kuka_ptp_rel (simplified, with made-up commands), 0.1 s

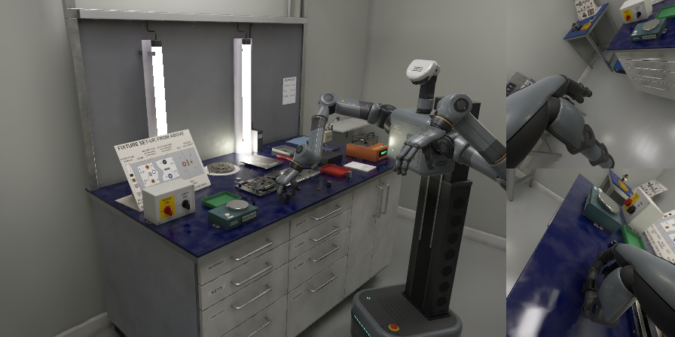R joints 92 59 -117 106 41 -33 88, 625 -120 12, 0 1 -100, 97 24 0, 5, tips 17 30 107, 25 59 109, 6 44 69, -13 40 61. L joints -14 76 56 126 88 -98 22, 405 451 326, 0 0 -100, -100 0 0, 96, tips 17 13 122, 29 -106 123, 6 -107 125, -18 -107 121. Torso joints 639. Base. Camera 1213 1513 733, -24 -92 -32, -97 25 0

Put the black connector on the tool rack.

R: PTP_REL {A1 0.85, A2 0.43, A3 -0.02, A4 0.58, A5 1.05, A6 -0.22, A7 -0.66}
R: GRIP(0.0)
